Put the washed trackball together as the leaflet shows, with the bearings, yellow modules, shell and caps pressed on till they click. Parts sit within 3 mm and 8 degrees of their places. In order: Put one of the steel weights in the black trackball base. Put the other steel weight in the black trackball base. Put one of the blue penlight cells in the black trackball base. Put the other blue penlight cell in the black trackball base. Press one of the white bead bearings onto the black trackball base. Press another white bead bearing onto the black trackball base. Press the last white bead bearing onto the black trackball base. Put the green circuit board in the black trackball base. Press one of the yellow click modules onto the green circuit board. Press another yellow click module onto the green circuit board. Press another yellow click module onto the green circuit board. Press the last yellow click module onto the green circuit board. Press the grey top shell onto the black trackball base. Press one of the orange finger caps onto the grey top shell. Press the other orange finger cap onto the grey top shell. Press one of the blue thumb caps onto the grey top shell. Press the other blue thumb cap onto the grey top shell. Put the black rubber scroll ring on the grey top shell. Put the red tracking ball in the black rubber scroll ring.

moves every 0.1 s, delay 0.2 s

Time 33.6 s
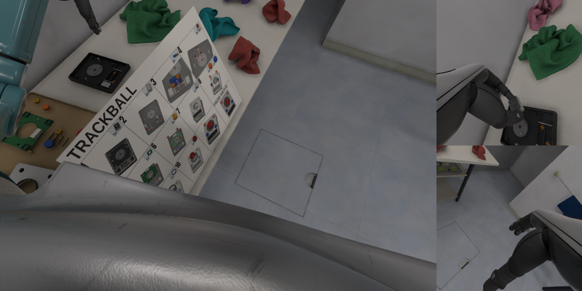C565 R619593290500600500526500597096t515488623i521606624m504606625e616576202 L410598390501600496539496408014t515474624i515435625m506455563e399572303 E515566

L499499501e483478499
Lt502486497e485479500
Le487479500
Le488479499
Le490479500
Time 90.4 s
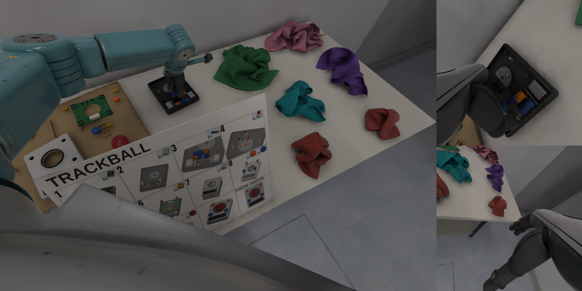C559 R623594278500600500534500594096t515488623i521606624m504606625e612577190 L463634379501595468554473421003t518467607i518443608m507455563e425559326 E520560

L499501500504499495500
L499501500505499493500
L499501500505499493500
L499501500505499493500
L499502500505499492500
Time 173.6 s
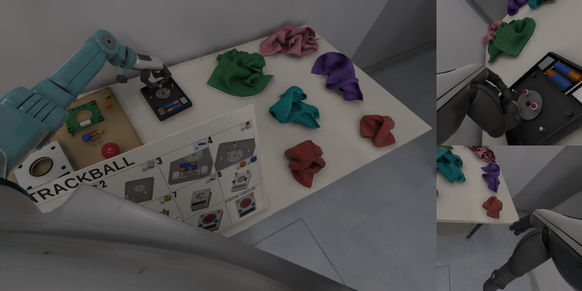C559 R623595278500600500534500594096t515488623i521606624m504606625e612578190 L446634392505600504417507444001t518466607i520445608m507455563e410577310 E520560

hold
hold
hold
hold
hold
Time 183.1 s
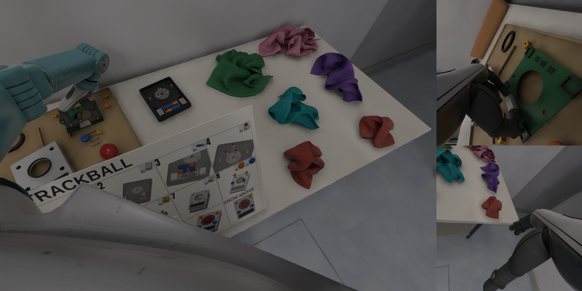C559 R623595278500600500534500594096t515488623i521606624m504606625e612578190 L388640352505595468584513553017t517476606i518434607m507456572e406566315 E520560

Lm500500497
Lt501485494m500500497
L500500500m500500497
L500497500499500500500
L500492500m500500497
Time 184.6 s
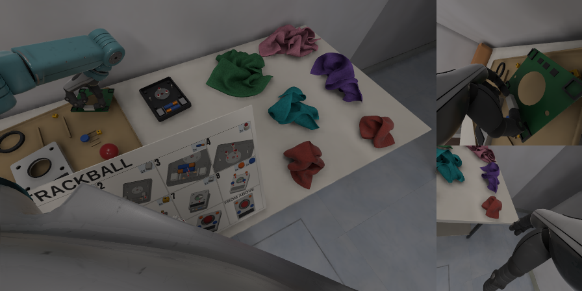C559 R623595278500600500534500594096t515488623i521606624m504606625e612578190 L398627361488595472599512497016t517476607i519434608m507455563e398558313 E520560

L521500516501534498500
L521500516501533498500
L520500516500533498500
L520500516500534498500
L520500516500534498500
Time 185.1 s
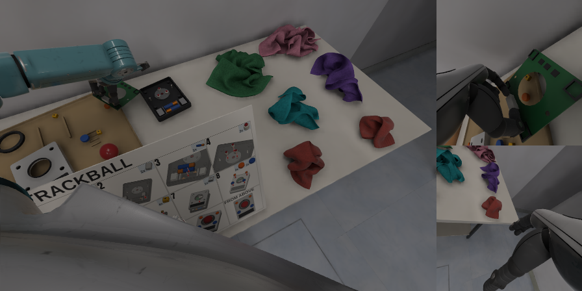C559 R623595278500600500534500594096t515488623i521606624m504606625e612578190 L409627370476596484578509439016t517476607i519434608m507455563e394557311 E520560

L520501515500534498500
L519501515500534498500e491492495
L519500516500533498500e492491495
L519500516500533498500e493493495
L519500516500534498500e494494496
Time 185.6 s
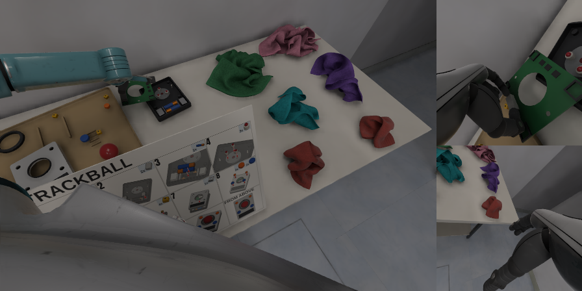C559 R623595278500600500534500594096t515488623i521606624m504606625e612578190 L420628379474596500527507404016t517476607i519434608m507455563e390553308 E520560

L519500516499534498500
L518500516498534498500
L518500516498534498500
L518500516499532498500
L516500515499528498500
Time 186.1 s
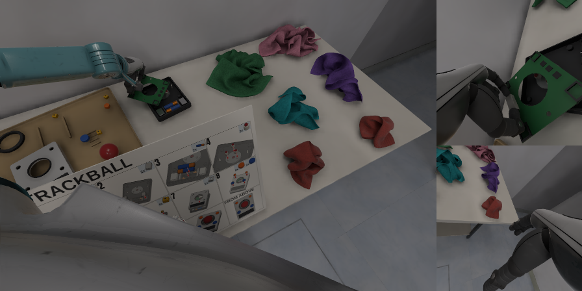C559 R623595278500600500534500594096t515488623i521606624m504606625e612578190 L430628387480597512464504407016t517476607i519434608m507455563e389551308 E520560

L513499512499524499500e511491513
L511499511500521499500t502484492
L510501511500520500500
L510505510499520500500
L509510507499516499500
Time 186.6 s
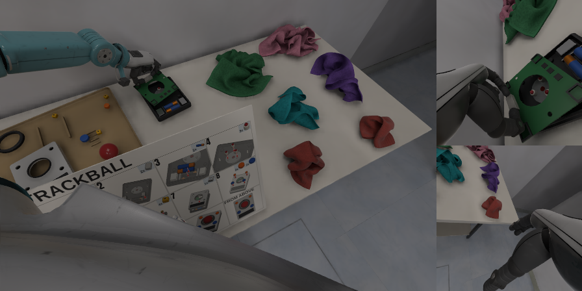C559 R623595278500600500534500594096t515488623i521606624m504606625e612578190 L438628394488598518428504431016t518475607i519433608m507455563e395549314 E520560

L507514503500510499500
L503512501
L501508500
L500504500
L500502500
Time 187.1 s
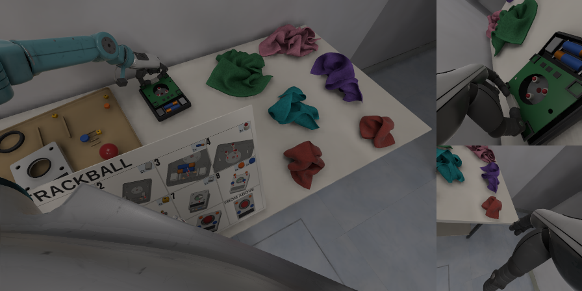C559 R623595278500600500534500594096t515488623i521606624m504606625e612578190 L441633396492598519418504443016t519475607i519433608m507455563e400555316 E520560

hold
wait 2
L499501501497501500500
L499501501495503498500
L500502501493503497500t499485493
L500502501493503497500
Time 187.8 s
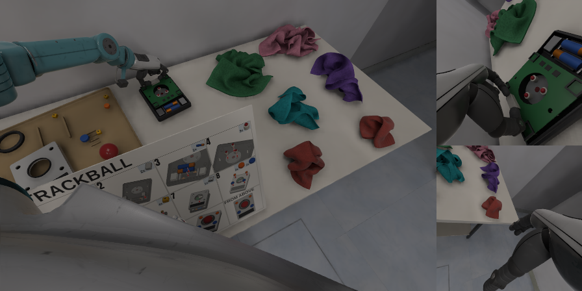C559 R623595278500600500534500594096t515488623i521606624m504606625e612578190 L441634397493598516417503444016t519475607i519433608m507455563e402557317 E520560

L501502500495502497500
L500503500
L500503500
L500503500
L500503500
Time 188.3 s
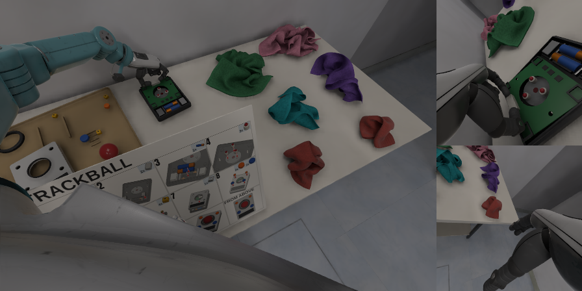C559 R623595278500600500534500594096t515488623i521606624m504606625e612578190 L441635396498600508415503447016t518475607i519433608m507455563e407559318 E520560

L499503500
hold
hold
L500501499
hold
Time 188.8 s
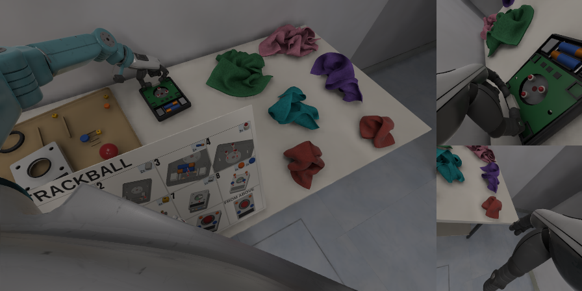C559 R623595278500600500534500594096t515488623i521606624m504606625e612578190 L441636396498600508415503447016t518475607i519433609m507455563e407560318 E520560

L501501499
L501501500
L500501501
hold
L499501501
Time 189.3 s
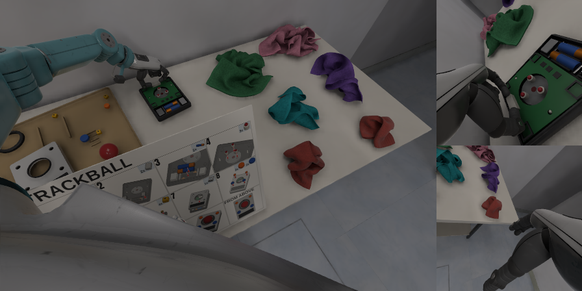C559 R623595278500600500534500594096t515488623i521606624m504606625e612578190 L441636396498600508415503447016t518475607i519433608m507455563e407560319 E520560

hold
L499500500
L499500499
hold
L500501499
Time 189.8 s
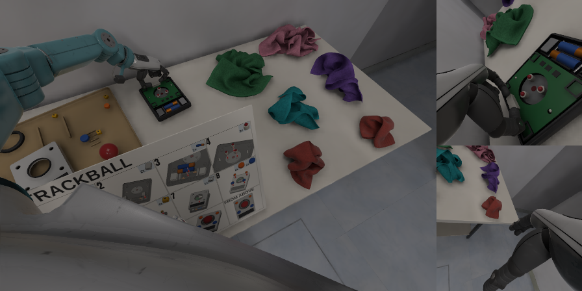C559 R623595278500600500534500594096t515488623i521606624m504606625e612578190 L441637396498600508415502447016t518475607i519433609m507455563e407560318 E520560

hold
L501500500500501500500
L501500501
L500500501
L499500501
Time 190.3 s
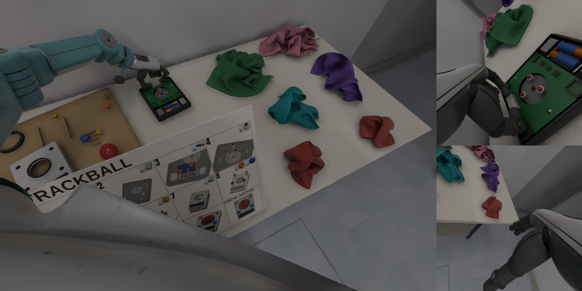C559 R623595278500600500534500594096t515488623i521606624m504606625e612578190 L441637396498600508415502447016t518475607i519433609m507455563e408560319 E520560

hold
L499502500
L500503500
L500504500
L500504500
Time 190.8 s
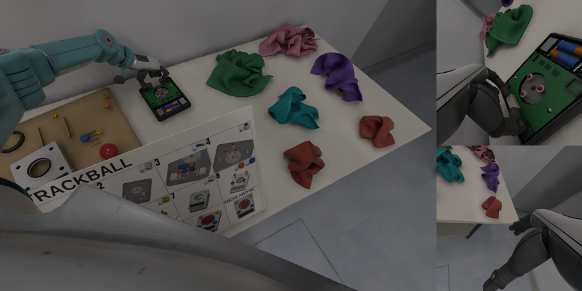C559 R623595278500600500534500594096t515488623i521606624m504606625e612578190 L441637396498600508415502447016t518475607i519433609m507455563e408561319 E520560

hold
L500503500
hold
hold
L500500500
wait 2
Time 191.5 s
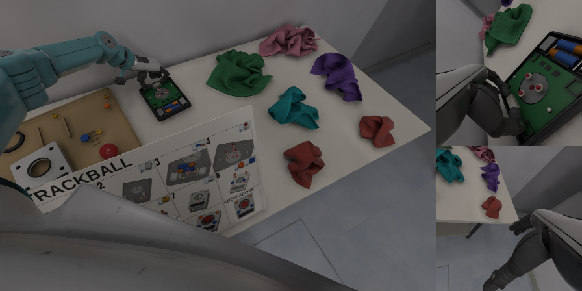C559 R623595278500600500534500594096t515488623i521606624m504606625e612578190 L441638397498600509415503447016t518475607i519433608m507455563e408561319 E520560

hold
Lt499489495i501512494
Lt500497499i500504499
Lt500501500i500499500
Lt500502500
Lt500503500i500497500
Lt500503500i500497500
Lt499505500i499494500m500501502
Lt499502499m500501506
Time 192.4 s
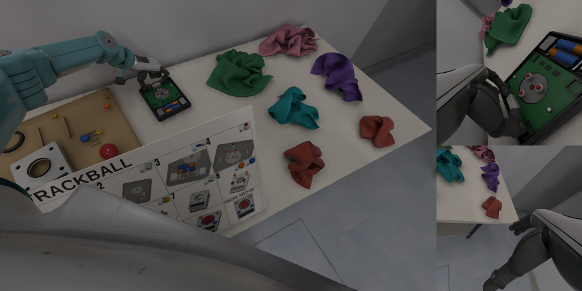C559 R623595278500600500534500594096t515488623i521606624m504606625e612578190 L441638396498600508415503447020t518478607i518431608m507455563e409561319 E520560

Lt499501499i499497499
Li499499499m500500506
Lm500500506
Lt499500500
Lm500500503
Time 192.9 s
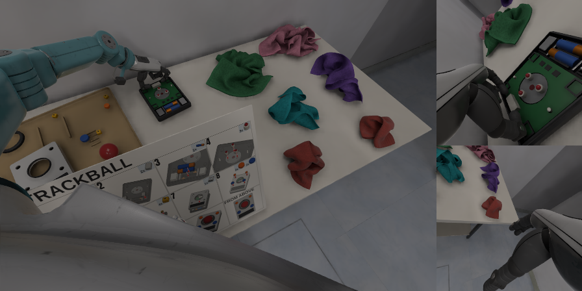C559 R623595278500600500534500594096t515488623i521606624m504606625e612578190 L441638396498600508415503447024t517480606i517426608m507456571e409561319 E520560

hold
hold
L499498500
L498494498500501500500
L495488493500506500500
L491485487500512499500t500498500i500503500
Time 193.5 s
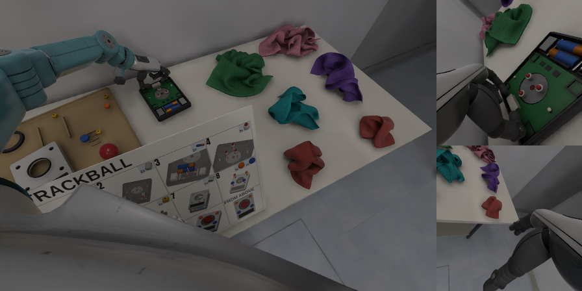C559 R623595278500600500534500594096t515488623i521606624m504606625e612578190 L441637396498600509415503448024t516480606i517426607m507456574e407561318 E520560

L483488477499520499500t501492500i500505500
L475495468498529499500t501491500
L469499460498536499500t501497500i501505500
L467500456497540498500t500499500i500505500
L465501454497541499500i500504500
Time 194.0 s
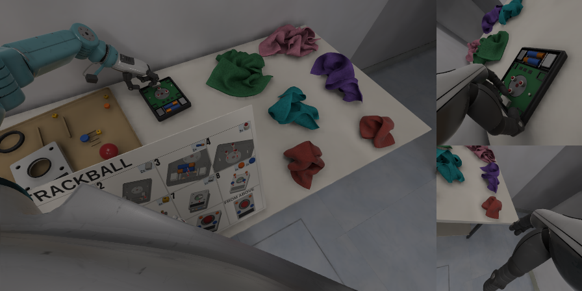C559 R623595278500600500534500594096t515488623i521606624m504606625e612578190 L430632383502600507401503488014t517473606i517431608m507456574e400559314 E520560

L465501453497542499500t500499500i500502500
L465501453496542500500t500501500i500501500e498496500
L466501454496541501500t500497498i501505498m500500499e494494498
L469502458497538501500t500499500i500501500m500500501e490495496
L473505463497533501500t500496499i500503499m500500499
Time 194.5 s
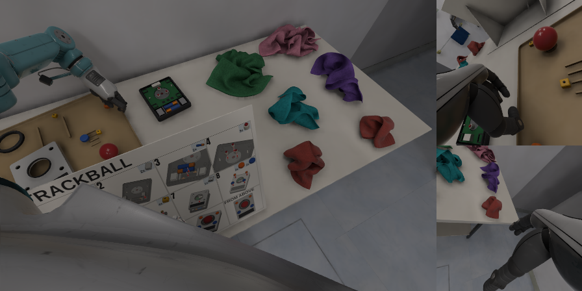C559 R623595278500600500534500594096t515488623i521606624m504606625e612578190 L412632358506600499420505559012t517473606i518436607m507456574e397558313 E520560

L481510473497524501500t500500501i499497501m500500501
L488513483498516501500
L494511492499508501500
L498506497i500499500
L500503499
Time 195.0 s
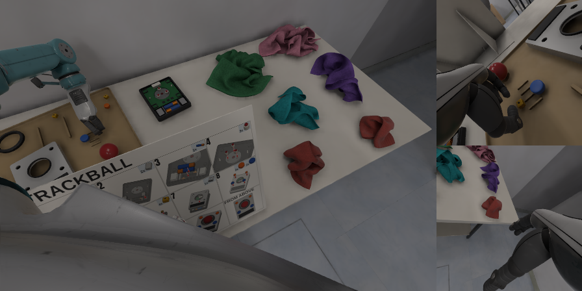C559 R623595278500600500534500594096t515488623i521606624m504606625e612578190 L403637345504600494449507586010t517471606i517435608m507456574e395558310 E520560

L500501500
hold
hold
L499502500
L498504500499500500500
L498505500
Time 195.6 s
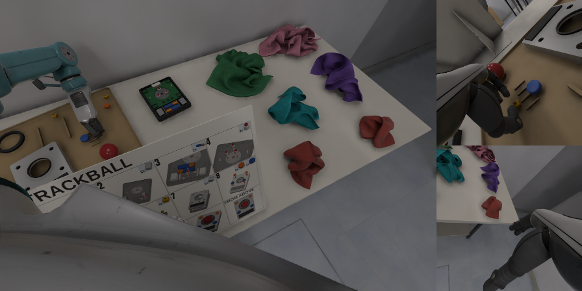C559 R623595278500600500534500594096t515488623i521606624m504606625e612578190 L402638345504600494449507586011t517471606i518435607m507456574e395559311 E520560

L499506500
L500507500
L500507500
hold
hold
